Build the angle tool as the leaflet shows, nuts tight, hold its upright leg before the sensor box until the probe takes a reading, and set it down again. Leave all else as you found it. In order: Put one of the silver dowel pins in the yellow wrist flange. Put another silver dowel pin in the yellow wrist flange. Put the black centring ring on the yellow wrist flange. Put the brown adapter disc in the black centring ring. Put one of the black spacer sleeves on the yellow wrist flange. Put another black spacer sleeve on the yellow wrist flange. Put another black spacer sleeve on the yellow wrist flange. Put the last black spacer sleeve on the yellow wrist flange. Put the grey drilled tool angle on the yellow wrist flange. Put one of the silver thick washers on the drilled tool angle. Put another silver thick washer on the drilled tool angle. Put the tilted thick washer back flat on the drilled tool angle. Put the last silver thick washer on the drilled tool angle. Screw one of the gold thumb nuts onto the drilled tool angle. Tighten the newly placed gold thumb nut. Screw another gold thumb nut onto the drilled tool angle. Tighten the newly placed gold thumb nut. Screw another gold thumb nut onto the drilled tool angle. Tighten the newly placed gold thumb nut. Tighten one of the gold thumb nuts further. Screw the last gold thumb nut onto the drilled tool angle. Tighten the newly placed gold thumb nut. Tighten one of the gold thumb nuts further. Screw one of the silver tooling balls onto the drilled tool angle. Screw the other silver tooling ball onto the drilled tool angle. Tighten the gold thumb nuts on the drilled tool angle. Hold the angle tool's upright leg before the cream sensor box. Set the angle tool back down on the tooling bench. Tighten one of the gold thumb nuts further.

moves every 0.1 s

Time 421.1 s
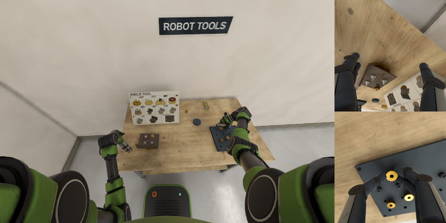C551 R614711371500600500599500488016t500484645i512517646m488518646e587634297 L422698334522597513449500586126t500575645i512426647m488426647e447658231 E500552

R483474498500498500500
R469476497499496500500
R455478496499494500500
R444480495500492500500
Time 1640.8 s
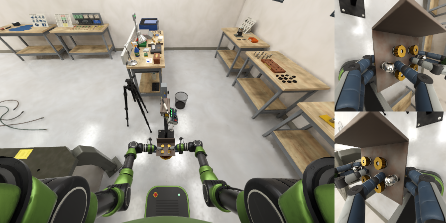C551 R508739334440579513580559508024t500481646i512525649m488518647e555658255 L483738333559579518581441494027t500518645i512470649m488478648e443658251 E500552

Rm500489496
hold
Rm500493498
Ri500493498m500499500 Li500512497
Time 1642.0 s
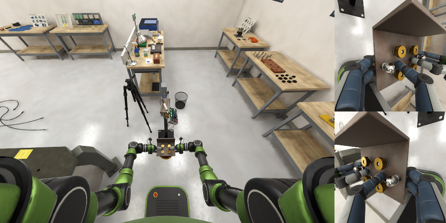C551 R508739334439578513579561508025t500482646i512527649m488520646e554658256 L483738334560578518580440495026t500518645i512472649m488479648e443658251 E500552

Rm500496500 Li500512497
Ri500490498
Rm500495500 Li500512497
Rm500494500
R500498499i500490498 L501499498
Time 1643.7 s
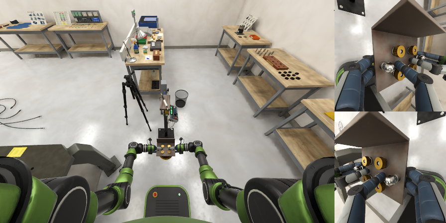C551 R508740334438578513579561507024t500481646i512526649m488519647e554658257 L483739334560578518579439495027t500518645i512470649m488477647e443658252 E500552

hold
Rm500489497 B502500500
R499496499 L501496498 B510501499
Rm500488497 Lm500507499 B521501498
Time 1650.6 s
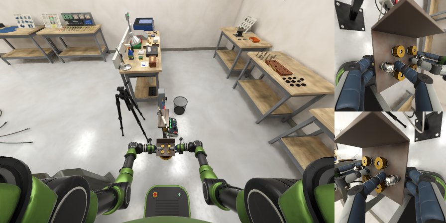C551 R508740334439578513579561507023t500483645i512527649m488519647e554658257 L483739334560578518579439495026t500518645i512470649m488478647e443658252 E500552

Rm500491498 Lm500507499
hold
Lm500508498
Rm500491498 Lm500509498
Lm500510498
Rm500490498 Lm500506499
Lm500505499
hold
Rm500490497
Lm500506499
Rm500489497 Lm500507498
Lm500508498
Lm500509498
Lm500506499
Rm500489497 Lm500505499
Lm500504499
Rm500488497 Lm500505499
Lm500506499
hold
Rm500488496 Lm500507499
Lm500508498
Rm500492497 Lm500509498
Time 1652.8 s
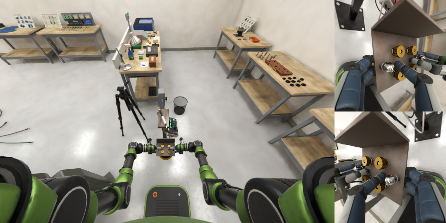C551 R508740334438578513579561507022t500482645i512526649m488517646e554658257 L483739334560578518579439495026t500518645i512470649m488479647e443658252 E500552

Rm500497499 Lm500510498
Rm500499500 Lm500507499
Lm500504499
Ri500491498 Li500510497m500503499
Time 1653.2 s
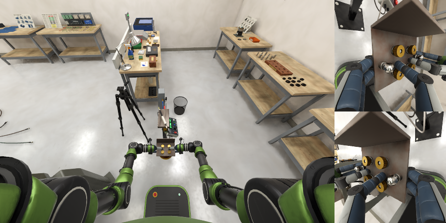C551 R507740334438577513578562507024t500482645i512525649m488521647e554658257 L483739333561577518579439495024t500518645i512475649m488480647e443658252 E500552

Rm500496499
Ri500490497
hold
Li500509498
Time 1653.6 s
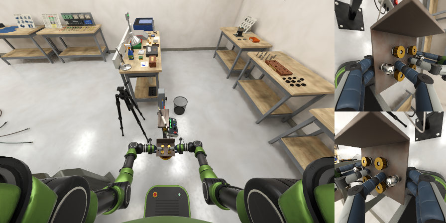C551 R507740334438577513578562507024t500481646i512526649m488520646e554657257 L483739333561577518579439495024t500519645i512474648m488481646e443658252 E500552

Lm500503500
Ri500491498 Li500509498m500503500
Rm500496500
hold
Rm500495500 Lm500504500 B499500500
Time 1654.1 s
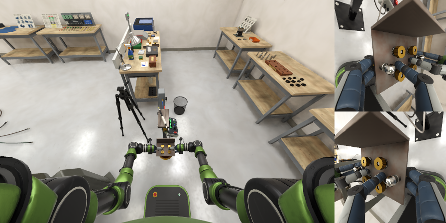C551 R507740334438578512579561507025t500481646i512526649m488520646e554658257 L483739333561577518579439495024t500519645i512474648m488481646e443658252 E500552

B497500500
Rm500494500 B495500500
Lm500505500 B494500500
Rm500493500 B493500500
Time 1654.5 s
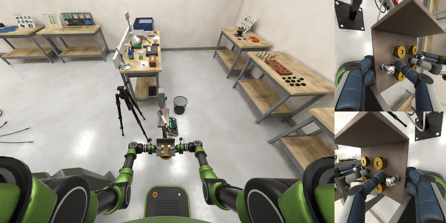C551 R507740334438578512579561507025t500481646i512526649m488519647e554658257 L483739333561577518579439495024t500519645i512474648m488481646e443658252 E500552

B492500500
Lm500506500 B491500500
Rm500492500 B490500500
B489500500
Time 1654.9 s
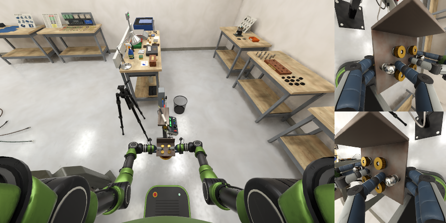C551 R508740334438578512579561507024t500481646i512526649m488519647e554658257 L483739333561577518579439495024t500519645i512474648m488481647e443658253 E500552

Rm500492499 Lm500506500 B489500500
Rm500492499 B489500500
Lm500507499 B489500501
Rm500491499 B490500501
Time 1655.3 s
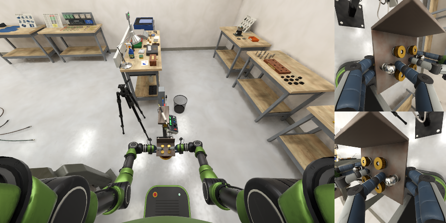C551 R508740334438578513579561507024t500481646i512526649m488519647e554658257 L483739333561577518579439495024t500519645i512474648m488482647e443658253 E500552

B491500500
B491500500
Rm500491498 Lm500507499 B492500500
Lm500508499 B494500500
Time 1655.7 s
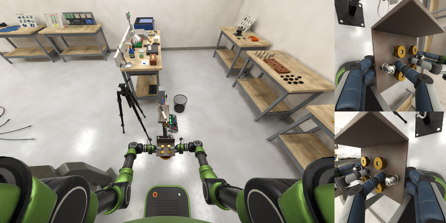C551 R508740334438578513579561507024t500481646i512526649m488518647e554658257 L483739334561577518579439495023t500519645i512474648m488482647e443658253 E500552

Rm500490498 B496500500
B497500500
B498500500
Lm500508499 B491500500
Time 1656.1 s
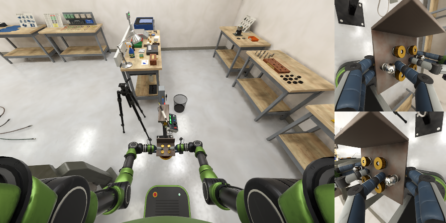C551 R508740334438578513579561507024t500481646i512526649m488518647e554658257 L483739333561577518579439495023t500518645i512474648m488482647e443658253 E500552

B478500500
Rm500489497 B466500500
B465500501
Lm500509498 B475500501
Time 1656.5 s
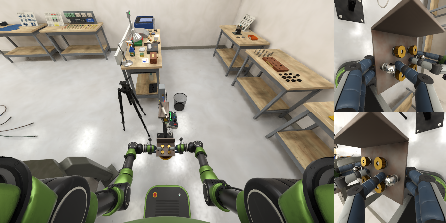C551 R508740334438578513579561508024t500481646i512526649m488518647e554658258 L483739333561577518579439495023t500518645i512474648m488482647e443658254 E500552

hold
hold
Rm500489497
hold
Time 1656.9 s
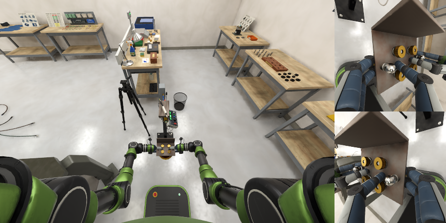C551 R508740334438578513579561507024t500481646i512526649m488518647e554657258 L483739334561577518579439495023t500518645i512474648m488482647e443658253 E500552

Rm500488497
Lm500509498
hold
Rm500488496
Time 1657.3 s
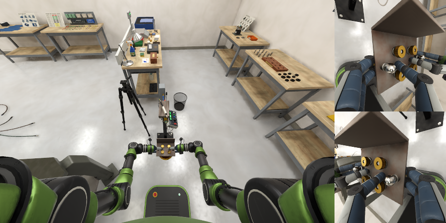C551 R508740334438578513579561507024t500481646i512526649m488518647e554658257 L483739334561577518579439495023t500518645i512474648m488482647e443658253 E500552

hold
hold
Rm500494499
Rm500498500
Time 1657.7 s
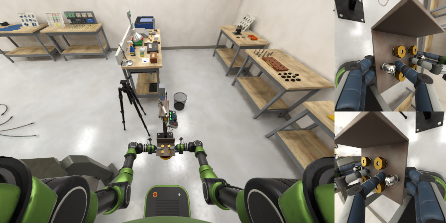C551 R508740334438578513579561507024t500481646i512526649m488518647e554657256 L483739333561577518579439495022t500518645i512474648m488482647e443658252 E500552

Rm500498500 Lm500510498
hold
R499491498e500495499 L501491498e500495499
R499483499m500496500e500487499 L501483499e500487499
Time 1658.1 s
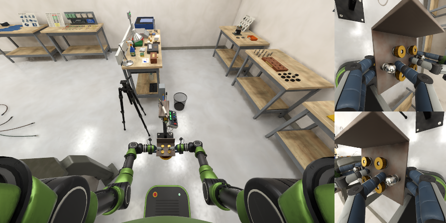C551 R508740334438578513579561507024t500482646i512527649m488519647e554658257 L483739334561577518579439495022t500518645i512474648m488483647e443658252 E500552

R499473500e500479497 L501473500e501479497
R499465499e500474495 L501466499e501474495
R499463498m500495500e500473495 L501464498e501472495
R499466497m500494499e500472497 L501466497m500509497e501472498
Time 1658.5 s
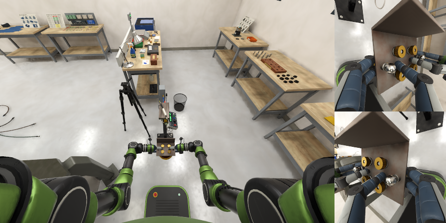C551 R508738334438578513579561507024t500482646i512527649m488519647e554659255 L483738333561577518579439495022t500518645i512475648m488483647e443659251 E500552

R499475498e500473503 L501474498e500473502
Rm500493499
hold
L501496499m500504499
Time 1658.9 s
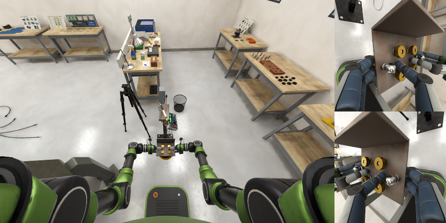C551 R508740334438578513579561507024t500482646i512527649m488519647e554658257 L483739334560578518579439495022t500518645i512475648m488483646e443658252 E500552

Rm500492499 Lm500501500
hold
hold
R500494498m500491499 L501495498
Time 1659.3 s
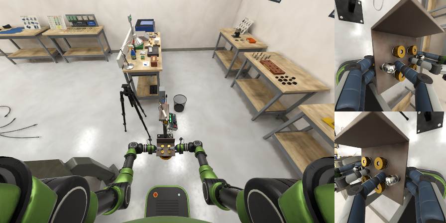C551 R508740334438578513579561507024t500482646i512527649m488519647e554658257 L483739333561577518579439495022t500517645i512474648m488482647e443658252 E500552

L501494498
R500492499 L501493498m500503500
R500492499m500491498 L501492498
R500491499m500490498 L501491498
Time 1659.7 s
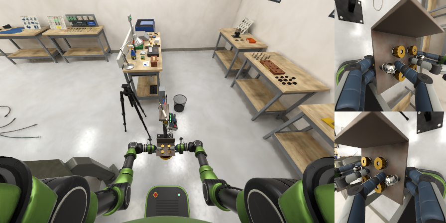C551 R508739334438578513579561507024t500481646i512527649m488519647e554658256 L483738333561577518579439495023t500517645i512473648m488481647e443658251 E500552

R500490499 L500491498m500504500
R500490499 L500490498
R499490499 L500490498
R499490499 L500491498
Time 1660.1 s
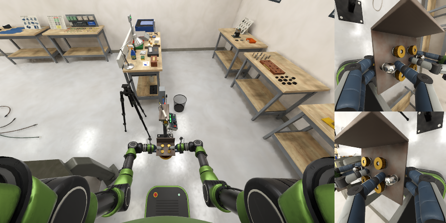C551 R508737334438578513579561507024t500481646i512526649m488518647e554658255 L483736333561577518579439495023t500517645i512473648m488482647e443658250 E500552

R500489499 L500491498m500505499
R500490499m500490497 L500491499
R500490499 L500491499
L500491499
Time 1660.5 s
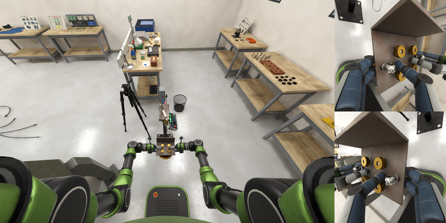C551 R508735334438578513579561507024t500481646i512526649m488518647e554658254 L483735334561577518579439495023t500517645i512474648m488482647e443658249 E500552

R500492499m500490497 L500492499
Rm500492498 L500493498m500506499
R500494498m500497499
Rm500498500
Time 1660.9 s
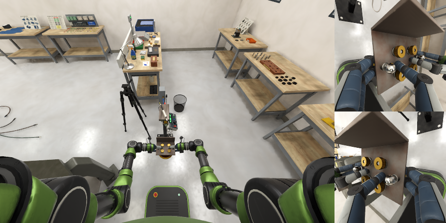C551 R508735334438578513579561507024t500481646i512526649m488518647e554658253 L483734334561577518579439495023t500518645i512474648m488482647e443658249 E500552

hold
hold
Rm500497499 B503500500
Lm500506499 B513500500
B527500499
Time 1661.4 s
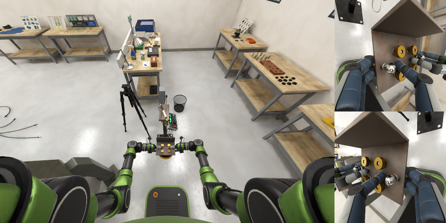C551 R508734335438578513579561507024t500482646i512527649m488519647e554658255 L483734334561577518579439495023t500518645i512474648m488482647e443658251 E500552

Rm500496499 Lm500507499 B539500498
B547500498
R501495505m500495499 B550500498
B547500499
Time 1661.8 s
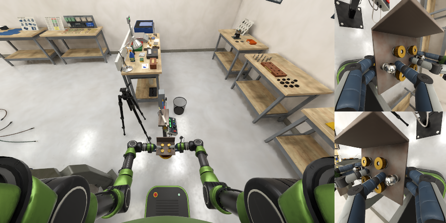C551 R508735334438578513579561507024t500482646i512527649m488519647e554658253 L483734334561578518579439495023t500518645i512474648m488483647e443658249 E500552

B538500499
R500495493m500494499 B525500499
B511500499
Rm500493499
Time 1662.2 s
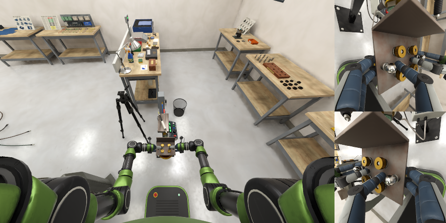C552 R508734332439578512579561507024t500482646i512527649m488519647e554658249 L483734331561578518579439495022t500518645i512474648m488483647e443658245 E500552

hold
Rm500493498 Lm500506498
R499498502m500492498
hold
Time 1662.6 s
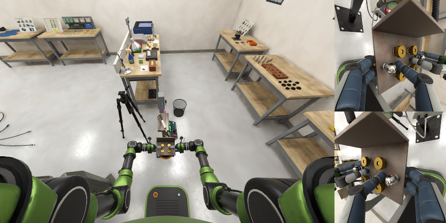C551 R508734335438578513579561507024t500482646i512527649m488519647e554658255 L483733334560577518579439495022t500518645i512474648m488483647e443658251 E500552

hold
Rm500495499
Rm500497499
hold
